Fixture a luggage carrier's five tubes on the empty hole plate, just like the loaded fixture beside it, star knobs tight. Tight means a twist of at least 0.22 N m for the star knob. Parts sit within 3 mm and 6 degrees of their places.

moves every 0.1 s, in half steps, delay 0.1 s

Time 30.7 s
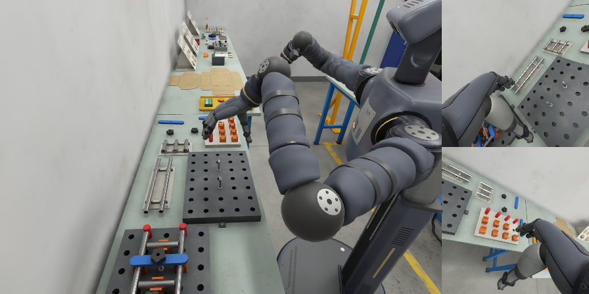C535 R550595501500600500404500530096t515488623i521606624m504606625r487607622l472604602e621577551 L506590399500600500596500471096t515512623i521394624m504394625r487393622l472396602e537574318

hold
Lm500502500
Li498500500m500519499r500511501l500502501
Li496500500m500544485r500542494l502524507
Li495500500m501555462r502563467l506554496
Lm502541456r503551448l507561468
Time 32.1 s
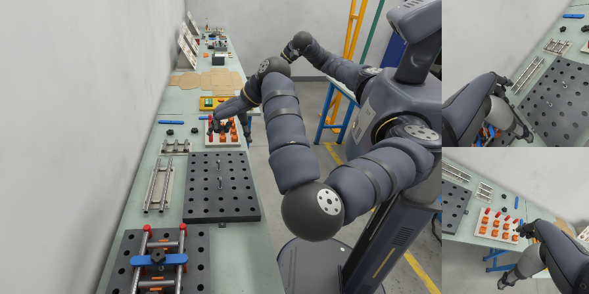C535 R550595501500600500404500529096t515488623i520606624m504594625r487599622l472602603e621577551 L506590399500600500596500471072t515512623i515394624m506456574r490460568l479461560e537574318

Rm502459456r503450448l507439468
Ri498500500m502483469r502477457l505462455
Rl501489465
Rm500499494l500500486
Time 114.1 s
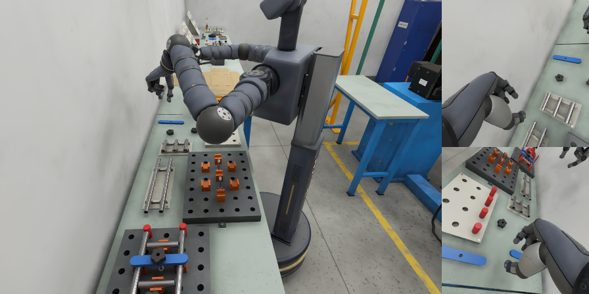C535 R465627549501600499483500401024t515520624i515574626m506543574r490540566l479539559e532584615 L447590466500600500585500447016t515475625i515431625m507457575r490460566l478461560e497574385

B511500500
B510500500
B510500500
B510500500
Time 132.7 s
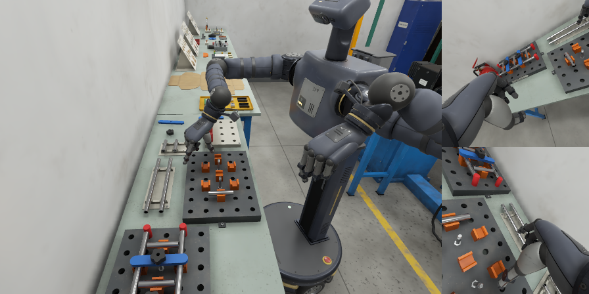C535 R480630429500600500422500437070t515489623i515605624m506543574r490540566l478540559e495581524 L554590358500600500595500530016t515475625i515431625m507457575r490460566l478461560e649574343

R460500563500464500500
R460500565500464500500
R460500565500464500500
R462500565500464498500
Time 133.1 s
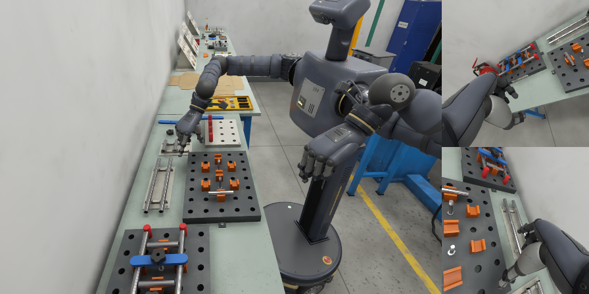C535 R472630443499600500442500419070t515489623i515605624m506543574r490540566l478540559e497583541 L554590357500600500595500531016t515475625i515431625m507457575r490460566l478461560e649574343

R462500565500462498500
R460500563500462500500
R460500563500462500500
R462500565500464500500
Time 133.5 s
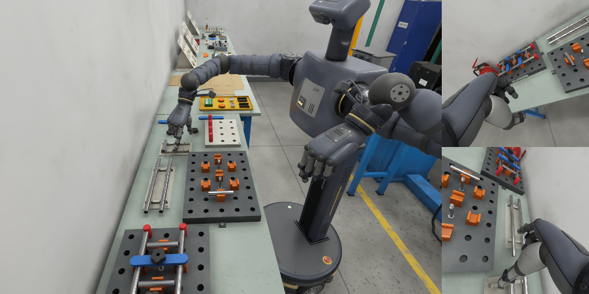C535 R463630457500600500467500406070t515489623i515605624m506543574r490540566l478540559e501584552 L554590357500600500595500531016t515475625i515431625m507457575r490460566l478461560e649574343

R462502565500464500500e509504520
R462510565500462500500
R460522563500464502500
R468548553500472500500
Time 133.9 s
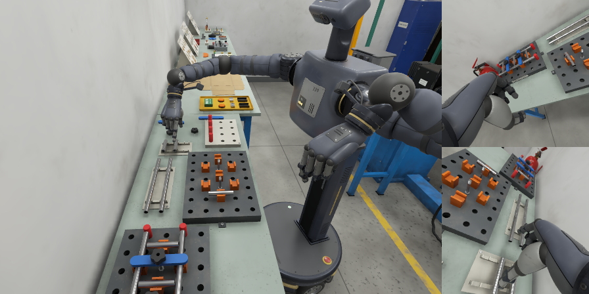C535 R455631471500600499494499400070t515489623i515605624m506543574r490540566l478540559e503586557 L554590358500600500595500531016t515475625i515431625m507457575r490460566l478461560e649574343

R475566539502480500500
R485566521502488500500
R496552508
R500528502
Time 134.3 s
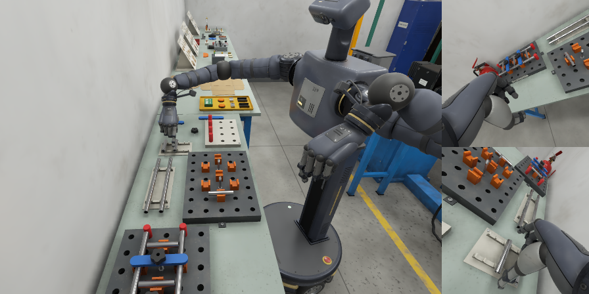C535 R450644478501600500507500400070t515489623i515605624m506543574r490540566l478540559e503592555 L554590358500600500595500531016t515475625i515431625m507457575r490460566l478461560e649574343

hold
hold
hold
R500500500
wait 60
R502516500
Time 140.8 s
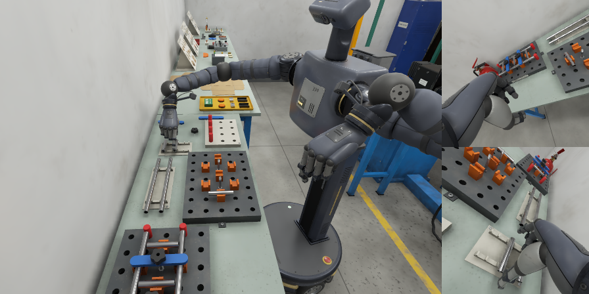C535 R450646479500600500506500400070t515489623i515605624m506543574r490540566l478540559e503594555 L554590357500600500595500531016t515475625i515431625m507457575r490460566l478461560e649574343

R502530500t500501501i500498501
R502530502
R500518502e502500502
R500510500
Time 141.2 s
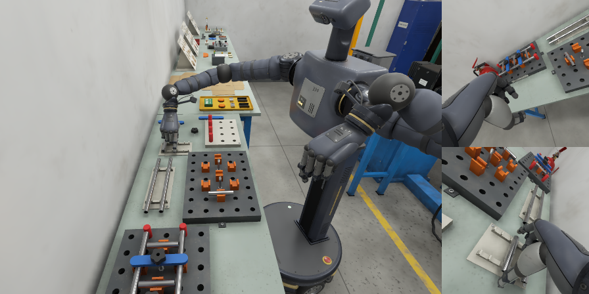C535 R450651479500600500507500400068t515491624i515603625m506543574r490540566l478540559e504596555 L554590357500600500595500531016t515475625i515431625m507457575r490460566l478461560e649574343

hold
R500500500
Rt500506500i500496500
Rt500507500i500496500
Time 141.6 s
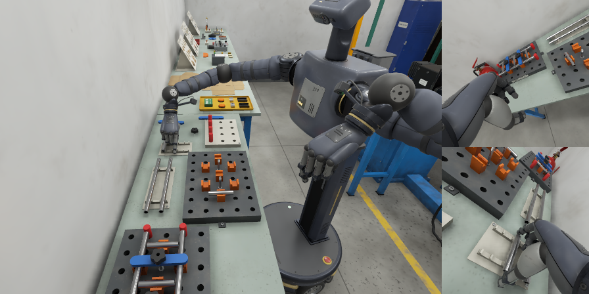C535 R450652479500600500507500400068t515490624i515602625m506543574r490540566l478540559e503596555 L554590357500600500595500531016t515475625i515431625m507457575r490460566l478461560e649574343

Rt500506500i500497500
Rt500506500i500501499
Ri500504499
Rt500510501i500499500m500500498r500500498l501500499
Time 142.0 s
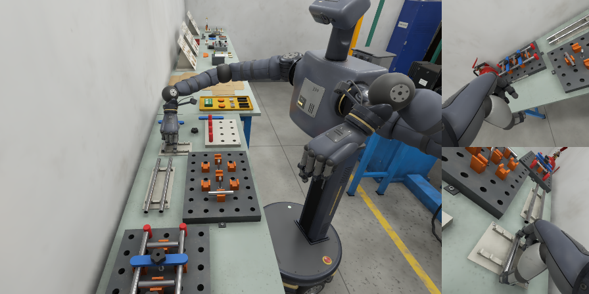C535 R450652479500600500506500400057t516497624i515594627m506543574r490540566l478540559e503596555 L554590357500600500595500531016t515475625i515431625m507457575r490460566l478461560e649574343

Rt500514502i500491502m500500497r500500497l501500497
Rt500514502i500489502m500500497
R500496500t500515501i500489502m500500497r500500497
R500476500m500500497r500500497l500500498
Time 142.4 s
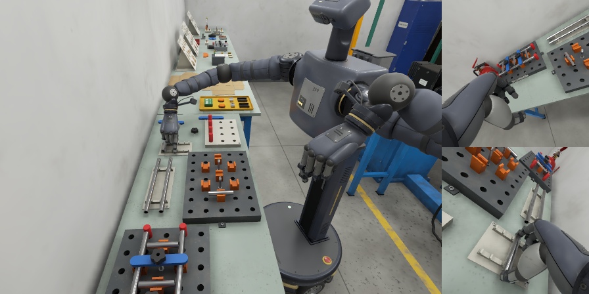C535 R450652479500600500506500400054t515500625i515594627m506544571r490540563l479540557e503596555 L554590357500600500595500531016t515475625i515431625m507457575r490460566l478461560e649574343

R502450498500502502500m500500497l500500498
R508422490500506502500m500500497r500500497l500501498
R519412483500512500500
R527424471500524500500i500489501m500500497r500501497l500501498
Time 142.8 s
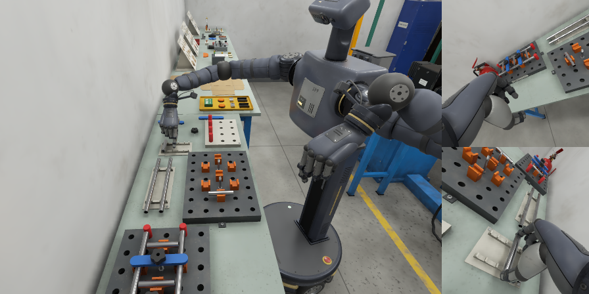C535 R451642478499600500504500400054t515501625i515594627m506544568r490540560l479540555e503592557 L554590358500600500595500531016t515475625i515431625m507457575r490460566l478461560e649574343

R533446461500534500500e501466514
R538468457498536498500m500500497r500501498l500501498e503472514
R538484457498536498500
R538494455500536500500
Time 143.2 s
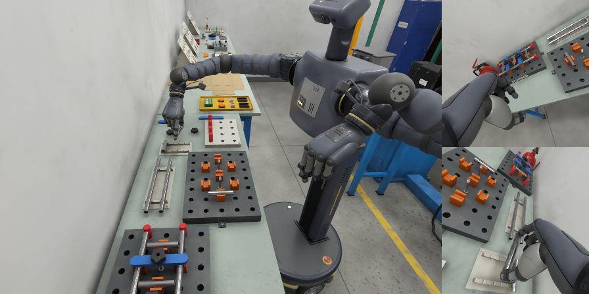C535 R458630470500600500482500402053t515502625i515594627m506544565r490541558l478541552e504585560 L554590357500600500595500531016t515475625i515431625m507457575r490460566l478461560e649574343

R540498453500538500500m500501499r499501499l500500499
R540500453498538500500
R540500455498536500500
R540500455500536500500r500502499
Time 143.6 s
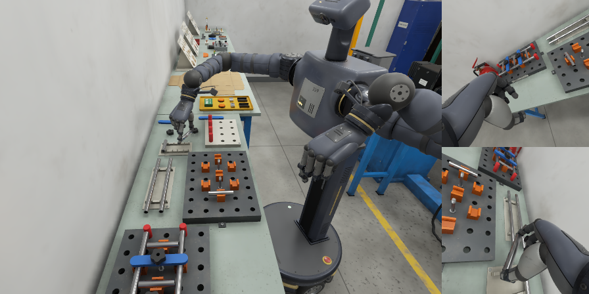C535 R466629460499600500456500410053t515502625i515594627m506544563r490542556l478542551e503582558 L554590357500600500595500531016t515475625i515431625m507457575r490460566l478461560e649574343

R538498455500538500500
R538498455500538500500
R540500455500538498500
R540500455500538498500e482492435
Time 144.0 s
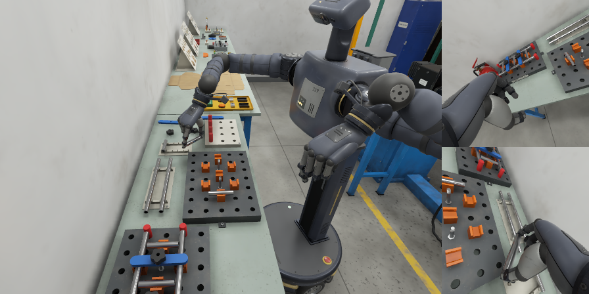C535 R475629451499600500433499426053t515502625i515594627m506545563r490543556l478542551e500582550 L554590357500600500595500531016t515475625i515431625m507457575r490460566l478461560e649574343

R540500455500536500500
R538500455500536500500
R540500455500538500500
R538500455500538500500
